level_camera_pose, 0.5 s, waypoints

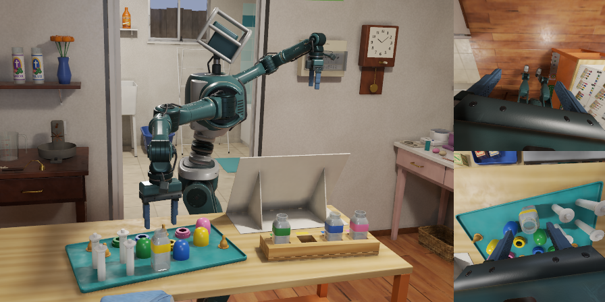R -170 539 1264, 0 100 0, -89 0 -45, 68. L 416 241 2239, 0 100 0, 6 0 -100, 110. Base. Camera 689, 1 25 97, 100 -3 0
R457635566500600500411500455068 L604560810500600500506500400110 B500500500

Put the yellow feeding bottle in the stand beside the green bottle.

R458651566500600500411500455068
